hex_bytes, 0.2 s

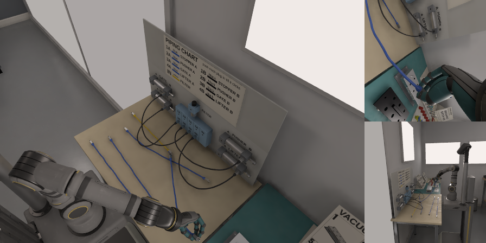R 43 827 244, 28 86 -43, 80 3 60, 8, tips 12 27 104, 19 47 105, 3 49 105. Base. Camera 1058, 0 75 66, 100 -1 0

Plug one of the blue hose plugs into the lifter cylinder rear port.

7D87C57DF8057F880CFFF800800800800800800800800800800800800
